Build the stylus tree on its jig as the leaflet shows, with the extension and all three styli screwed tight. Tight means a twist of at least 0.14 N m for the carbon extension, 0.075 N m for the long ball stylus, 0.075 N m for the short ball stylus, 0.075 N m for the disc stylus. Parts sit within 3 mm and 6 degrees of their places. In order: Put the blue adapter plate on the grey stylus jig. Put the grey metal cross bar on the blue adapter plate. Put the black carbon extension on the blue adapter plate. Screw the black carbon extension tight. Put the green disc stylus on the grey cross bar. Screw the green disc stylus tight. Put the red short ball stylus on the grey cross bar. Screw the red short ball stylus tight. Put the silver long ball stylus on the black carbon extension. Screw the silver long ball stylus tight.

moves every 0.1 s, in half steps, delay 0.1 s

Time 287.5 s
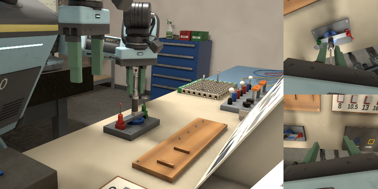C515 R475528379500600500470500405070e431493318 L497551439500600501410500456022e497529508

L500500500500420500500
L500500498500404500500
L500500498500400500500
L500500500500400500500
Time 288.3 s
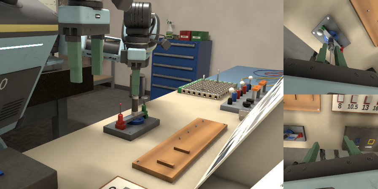C515 R475528379500600500470500405070e431493318 L497551438499600500522500402022e497530508

L502500500500400500500
L502500500500400500500
L500500498500400500500
L498500498500400500500
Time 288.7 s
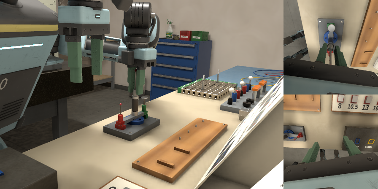C515 R475528379500600500470500405070e431493318 L497551439500600499577500436022e497530508

L500500500500400502500
L500500500500400502500
L500500500500398500500
L500500500500414500500
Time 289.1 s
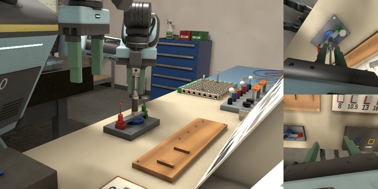C515 R475528379500600500470500405070e431493318 L497551438499600499600501505022e497530508

L500500502500454500500
hold
L500500500
L500500498500500500500
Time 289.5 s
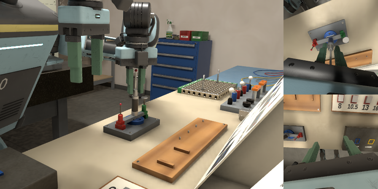C515 R475528379500600500470500405070e431493318 L497551439500600499590500543022e497530508

hold
hold
hold
L500500500500500500496
hold
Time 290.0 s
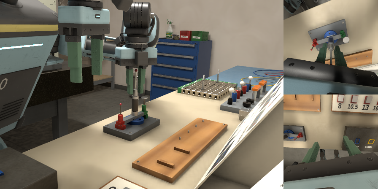C515 R475528379500600500470500405070e431493318 L497551438500600499590500543021e497530508

L500500500500500500496
hold
L500500500500500500496
hold
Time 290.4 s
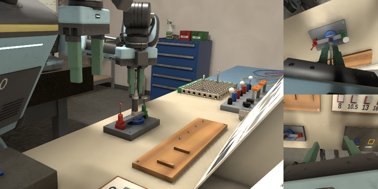C515 R475528379500600500470500405070e431493318 L497551438500600499590500543013e497530508

L500500500500500500496
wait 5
L500500500500514500500
L500500500500544500500
L500500500500568500500
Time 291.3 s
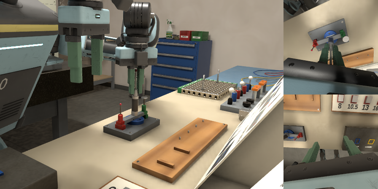C515 R475528379500600500470500405070e431493318 L497551438500600499594500535013e497530508

L500500500500578500500
L500500500500580500500
L500500500500580500500
L500500500500580500500
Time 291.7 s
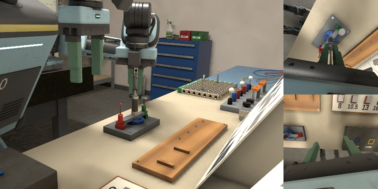C515 R475528379500600500470500405070e431493318 L497551438499600500598501479013e497530508

L500500500500494500500
hold
hold
hold
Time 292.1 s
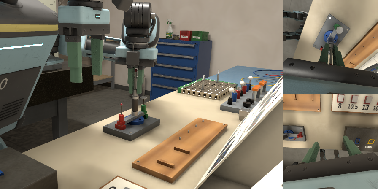C515 R475528379500600500470500405070e431493318 L497551438499600500596501474013e497530508

hold
L500500500500500500514
L500500500500500500509
hold
hold
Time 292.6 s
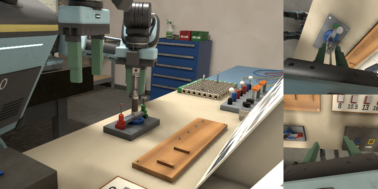C515 R475528379500600500470500405070e431493318 L497551438499600499596501474022e497530508

hold
hold
L500500500500484500500
L500500500500446500500
L500500500500412500500
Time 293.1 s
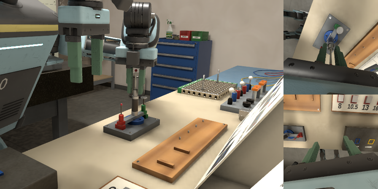C515 R475528379500600500470500405070e431493318 L497551438499600499598501478022e497530508

L500500500500400500500
L500500500500400500500
L500500500500402500500
L500500500500432500500
